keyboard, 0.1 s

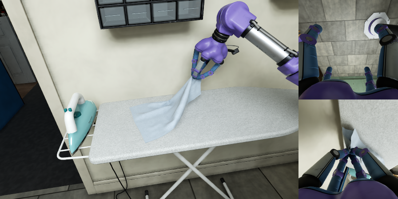R 197 335 744, -33 90 27, -59 3 -80, 2, tips 0 -8 180, 13 5 180, 2 14 182, -10 1 183. L -191 277 -96, 0 100 0, 65 0 76, 195, tips 0 110 179, 110 0 179, 0 -110 179, -110 0 179. Camera 1357, -4 52 85, 100 7 0

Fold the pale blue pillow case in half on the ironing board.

R> x2
